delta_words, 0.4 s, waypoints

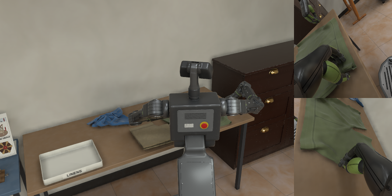R 581 1113 1907, 0 100 0, -99 0 17, 0, tips 12 58 118, 19 45 123, 3 49 125, -12 51 122, -27 53 110. L 244 1143 1672, 0 100 0, -90 0 -44, 35, tips 15 -22 124, 21 -72 125, 4 -72 125, -12 -72 122, -28 -74 109. Base. Camera 1166, -3 45 89, 100 6 0

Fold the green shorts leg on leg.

R left 17 up 22 near 14 tipaway 0 open 29t503468506i502526502m501518500r500522500l499522500 L left 2 up 36 away 3 open 3t500502500i500498500m500498500r500498500l500498500 B500500500
